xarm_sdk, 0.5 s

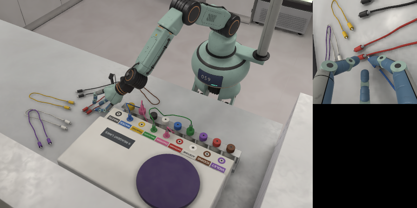R 631 -330 45, 29 -66 -69, -27 64 -72, 25, tips 0 -20 147, 17 10 147, -18 10 147. Base. Camera 1360 392 1027, -62 -35 -70, -50 86 1
arm.set_servo_cartesian([631.1, -330.3, 45.2, -134.0, 0.2, -156.8])
arm.set_gripper_position(147)
arm.move_thumb(0.0, -20.2, 146.5)
arm.move_index(17.3, 10.0, 146.9)
arm.move_middle(-17.9, 10.3, 146.8)
base.move(0.0, 0.0, 0.0)

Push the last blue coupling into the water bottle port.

arm.set_servo_cartesian([631.9, -330.6, 39.2, -134.1, -0.1, -156.7])
arm.set_gripper_position(146)
arm.move_index(17.2, 9.8, 146.9)
arm.move_middle(-17.8, 10.1, 146.8)
base.move(-0.2, 0.2, 0.0)
